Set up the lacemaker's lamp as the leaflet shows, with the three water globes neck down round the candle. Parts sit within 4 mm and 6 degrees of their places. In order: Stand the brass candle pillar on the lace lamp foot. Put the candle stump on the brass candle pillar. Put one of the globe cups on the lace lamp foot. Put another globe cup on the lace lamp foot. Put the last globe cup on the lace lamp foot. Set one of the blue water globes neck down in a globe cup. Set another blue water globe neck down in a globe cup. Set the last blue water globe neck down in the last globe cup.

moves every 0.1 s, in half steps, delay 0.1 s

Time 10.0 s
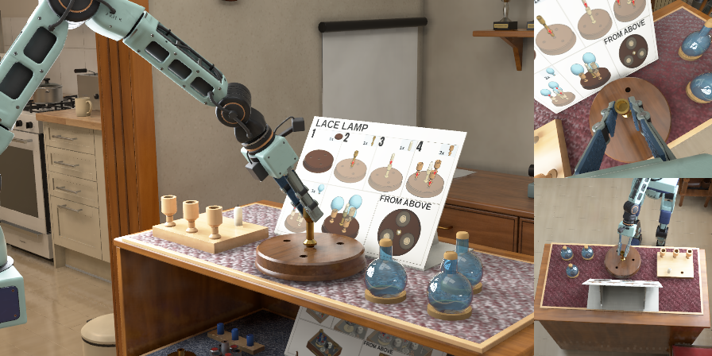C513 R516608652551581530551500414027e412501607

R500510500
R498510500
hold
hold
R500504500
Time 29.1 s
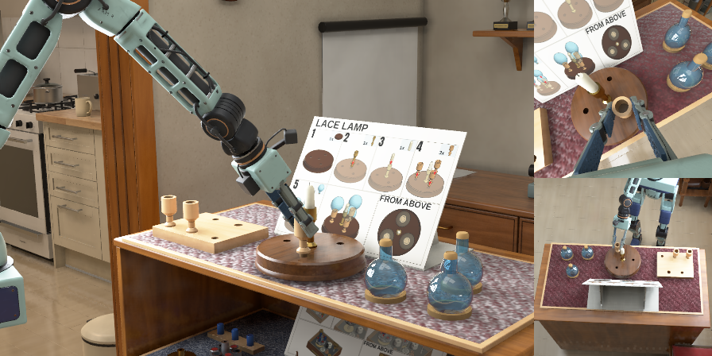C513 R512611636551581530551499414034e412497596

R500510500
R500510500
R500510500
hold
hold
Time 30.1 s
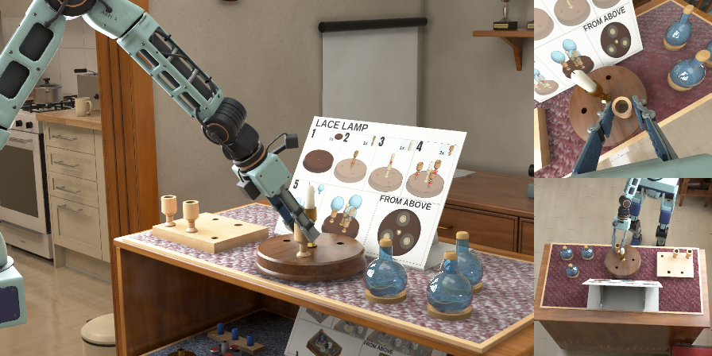C513 R512613636550581530551500414046e414497595

hold
hold
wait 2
R488494495
R475486487
R461478484
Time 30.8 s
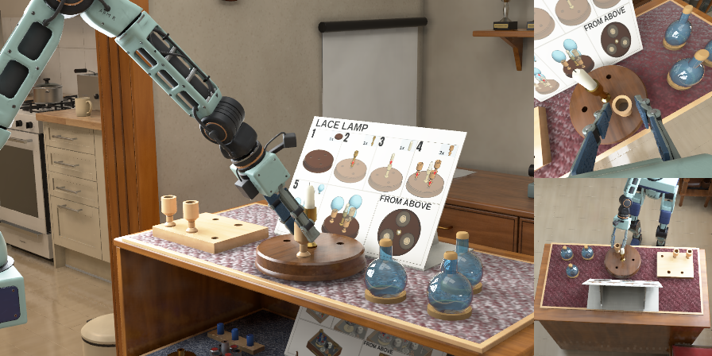C513 R510613635550581530551500414052e413497595

R451476488
R438478505500494500500
R427478525500488500503
R420480544500482500500
R420484558500478502503
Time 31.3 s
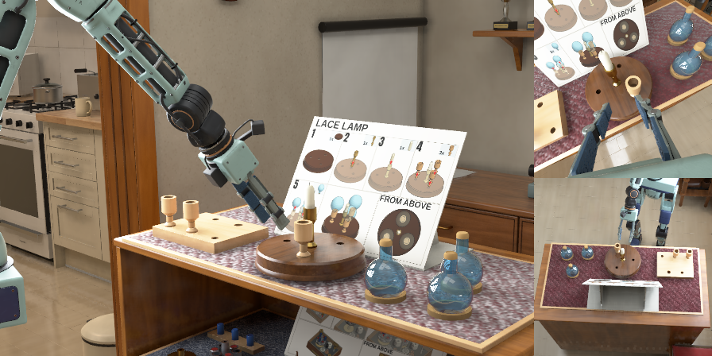C513 R494606636549580533556500417055e401490589

R421488566500476502500
R423490569500474502500
R425490571500474500500
R427492571500474500504
R427494573500474500500
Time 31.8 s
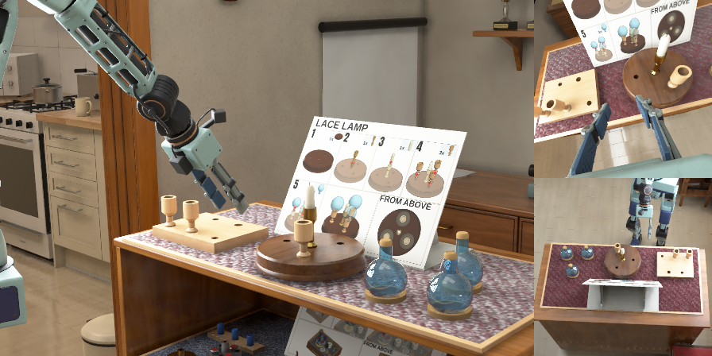C513 R473603655540581543573500432058e392486588

R427498577500476502500
R431500577500476502500
R433502579500474500503
R437506581500476500500
R446508582500480500500
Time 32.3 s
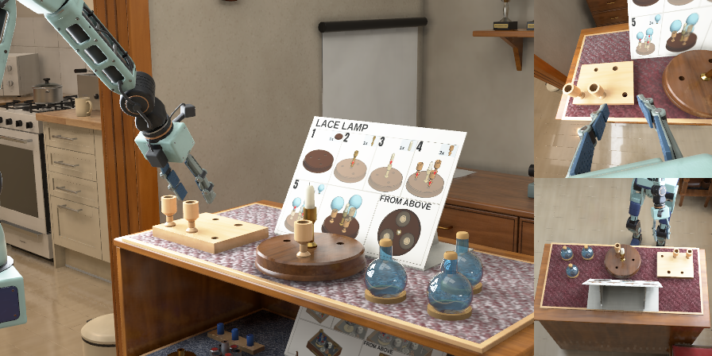C513 R454603675529581551587499451063e388486591

R461512578500486502500
R479514567
R494514546502498500500
R501512532
R505506514
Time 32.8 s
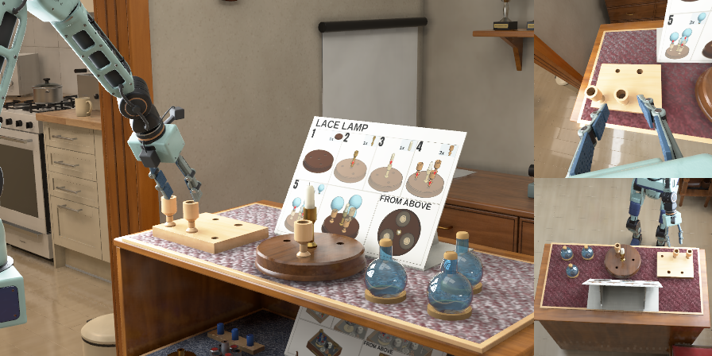C513 R447607692525581553591500458064e390490602

hold
R500498500
hold
R500502502500500500503
R502510506
R507518512500500500492
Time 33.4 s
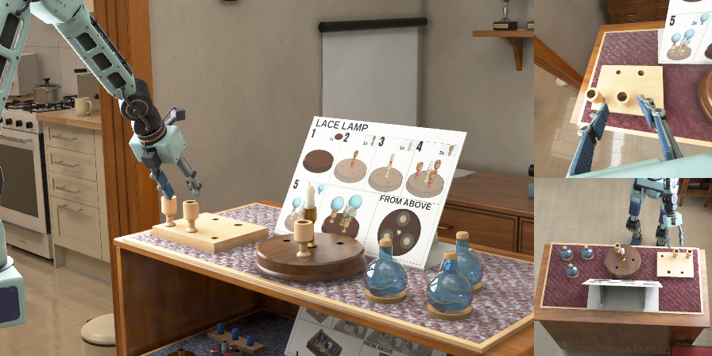C513 R447607693525581553591500458063e391491604

R511530520
R511534524500500500490
R511532524
R507528518
R507520514
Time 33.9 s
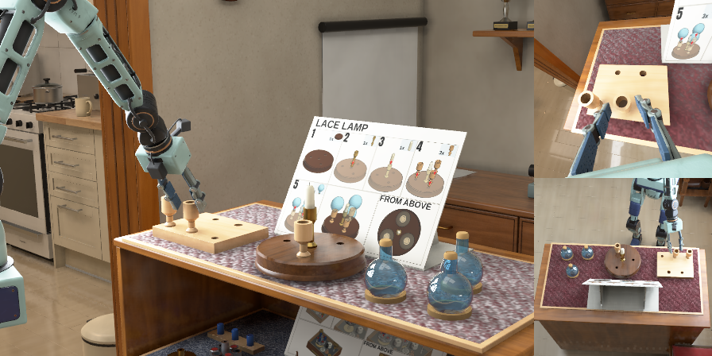C513 R449614698525581553591500458054e397495609

R504514510
R502508506
hold
hold
R500498500500500500470
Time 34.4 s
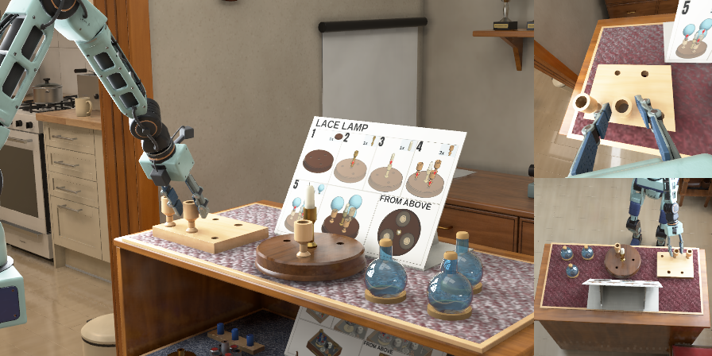C513 R450618701525581553591500458054e401498611

hold
hold
hold
hold
hold
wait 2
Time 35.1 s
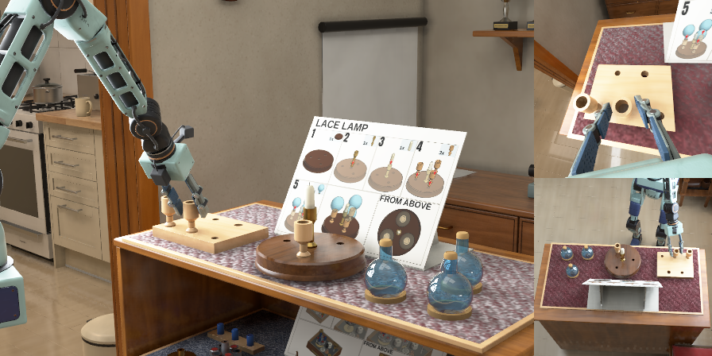C513 R450618701525581553591500458047e401498611

hold
hold
hold
hold
R500484500
R500468500
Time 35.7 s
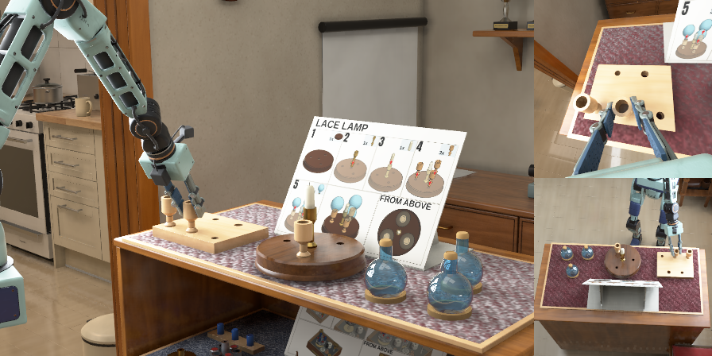C513 R450618701525581553591500458034e401498611

R504462496
R512468489
R529472477500504500500
R546476464500508500500
R562474449500516500500
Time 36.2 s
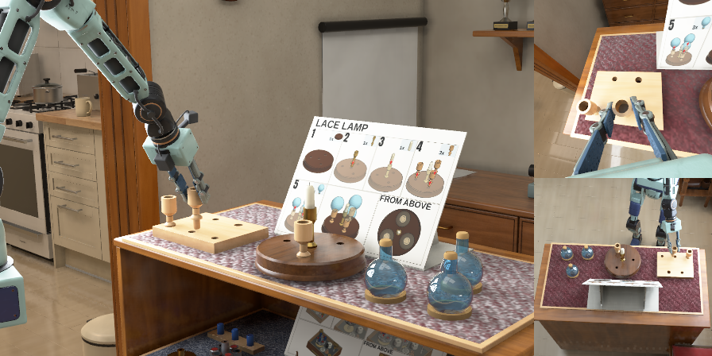C513 R454609697526581553590500457034e394494609

R577472439500526500500
R581472434500528500500
R585474434500530500500
R587478434500530500500
R587482434498530500500
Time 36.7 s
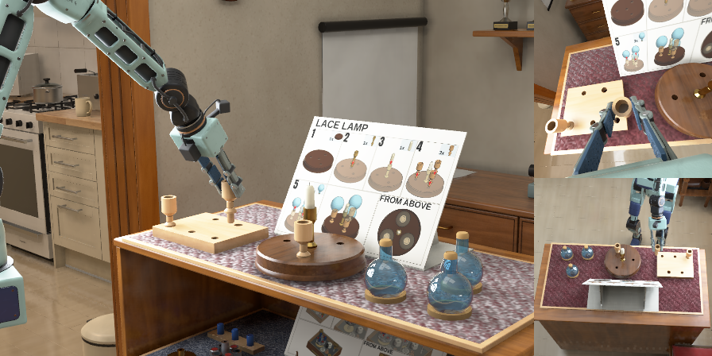C513 R476601681537581546577501437034e393492606

R589488432498530500500
R587492438500528498500
R582506446500524498500e532516511
R568518461500516500500
R547526480500508500500
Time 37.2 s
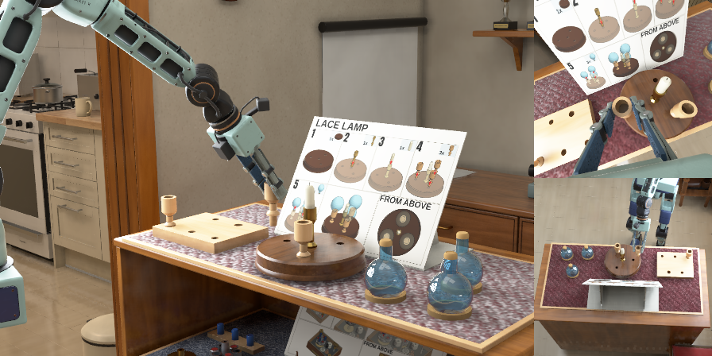C513 R499600665547581535560500420034e398495609

R524524495
R508514502
R502504502500500498500
R500500500
hold
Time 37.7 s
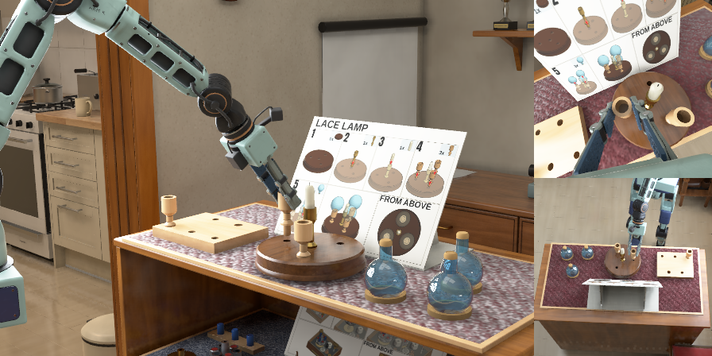C513 R504604663548581534558500419034e403498610

hold
R500502500
R498506498
R498510498
R500510500
R502510500
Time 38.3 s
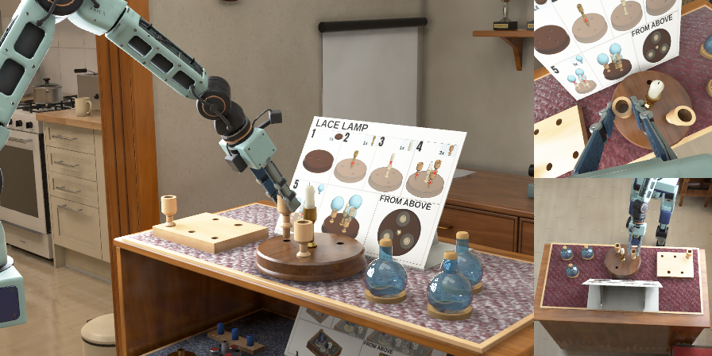C513 R504606663548581534558500419034e404498610

R500510500
R500510500
R500510500
R500512500
R500512500
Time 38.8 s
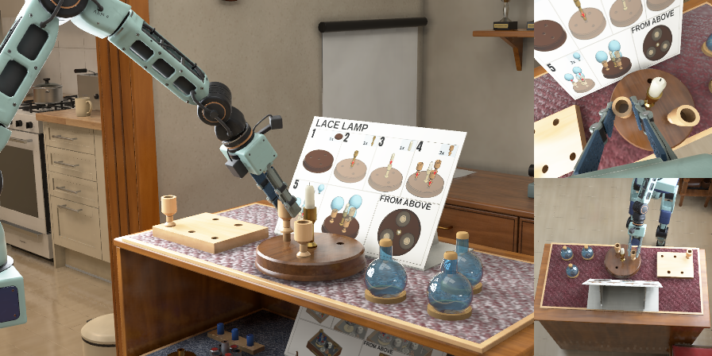C513 R504608663548581534558500419034e406499610

R500510500
R500510500
R500510500
R500510500
R500510500
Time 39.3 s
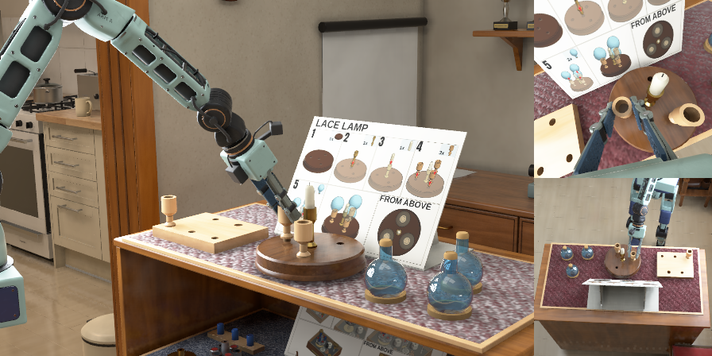C513 R504611663548581534558500419034e407500610

R500512500
R500512500
R500510500
hold
hold
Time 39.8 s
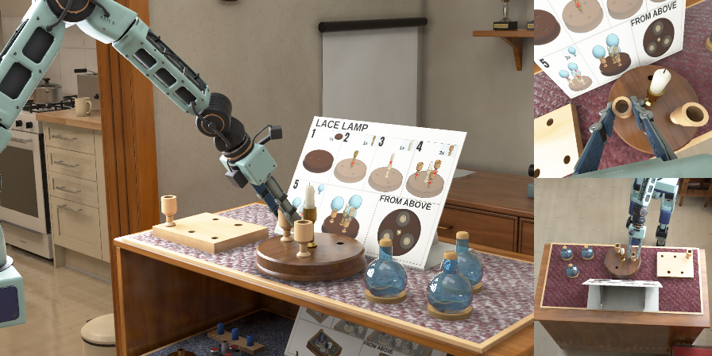C513 R504613663548581534558500419034e409501610

R500504500
R500500500500500502518
R500498500
hold
hold
hold
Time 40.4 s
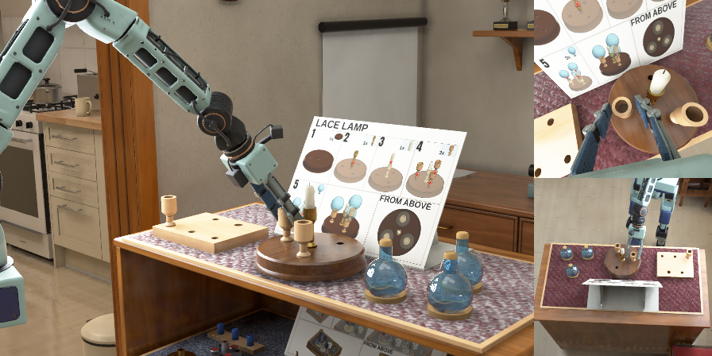C513 R504613663548581534558500419052e409501610

hold
R488496491
R473492483
R457486478500498500500
R445484480500496500505
R430480497500488500500
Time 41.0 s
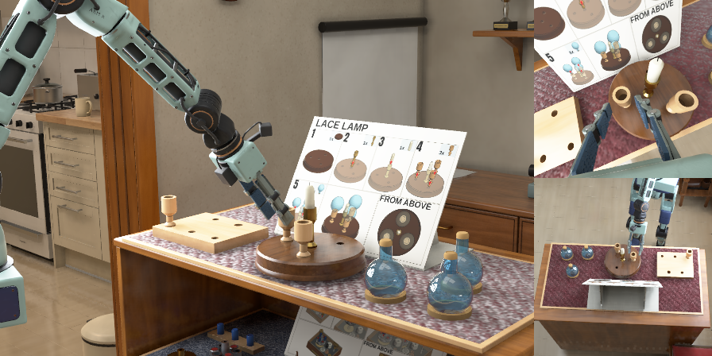C513 R497611659547581535559500419053e405497606

R415478520498478500500
R408478540498470500500
R408480556500466500500
R413484560500466502500
R415486562500466502500
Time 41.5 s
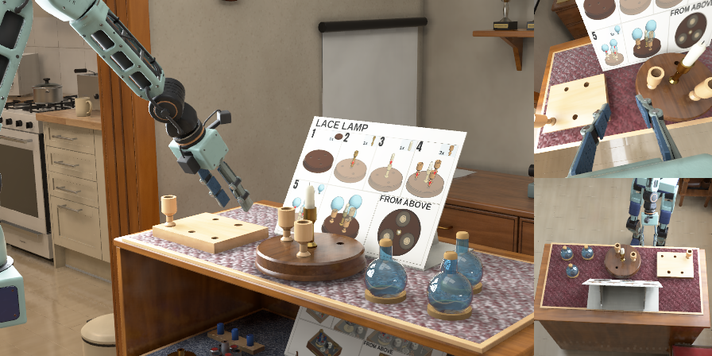C513 R474605668539581545576499435057e396490597

R413488566500464500505
R415492566500466500500
R415494566500466502500
R415498568500464502500
R421502570500466500500
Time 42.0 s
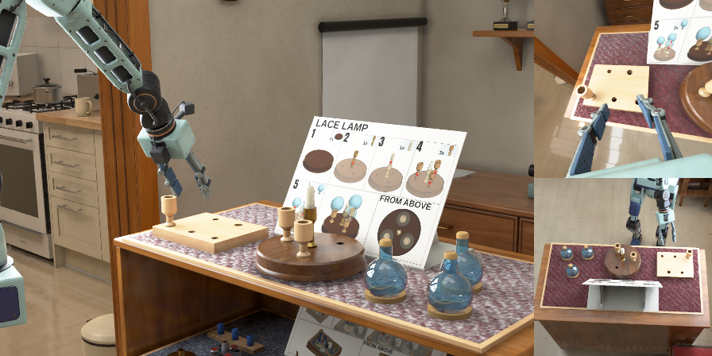C513 R453603684524581554592499460062e392488596

R427508573500470500500
R443514573500478502500
R465516564502486502504
R482514551
R496510534
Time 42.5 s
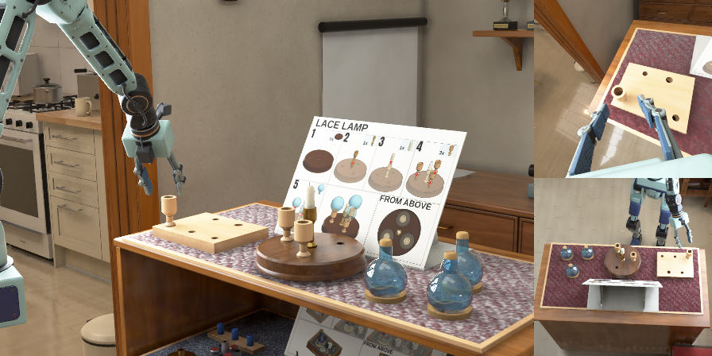C513 R435606704510581558599500483066e394492604

R499506518500500500497
hold
hold
hold
hold
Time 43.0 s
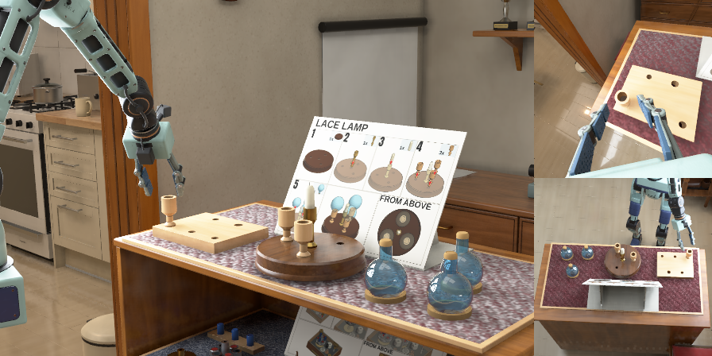C513 R435607707510581558599500483063e394493608

hold
R502510506
R503520514500500500492
R505530522
R505534524502500500491
R505534522
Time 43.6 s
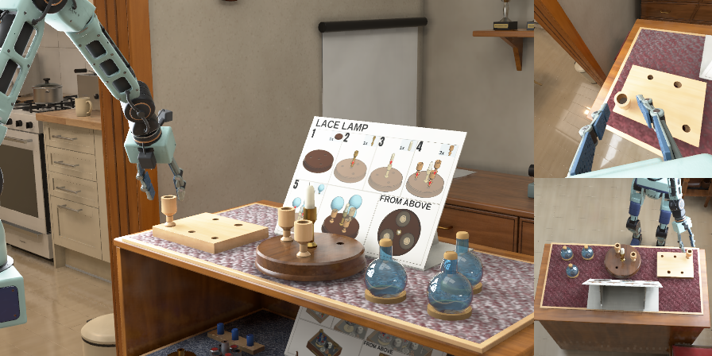C513 R435611710510581558599500483056e397496611

R505528520
R503520516500500500500
R503514512
hold
R498502502
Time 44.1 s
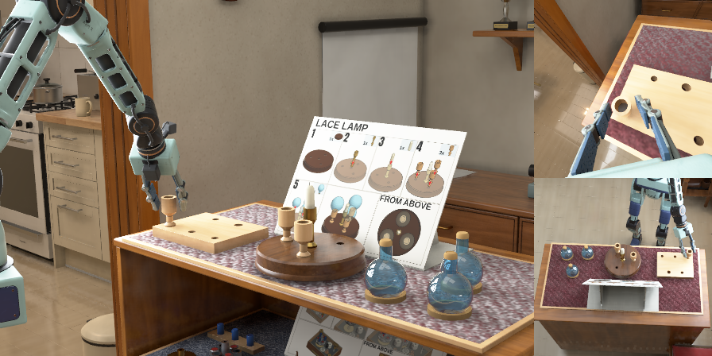C513 R436617714510581558599500483054e402501616

hold
R500500500500500500470
hold
hold
hold
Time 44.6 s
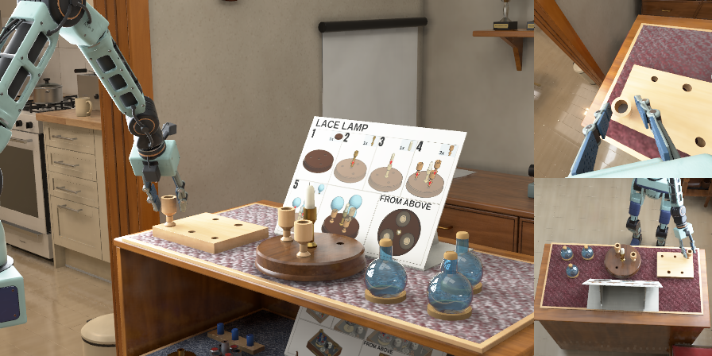C513 R436618715510581558599500483047e402501616

hold
hold
hold
hold
R500484498
R500466498
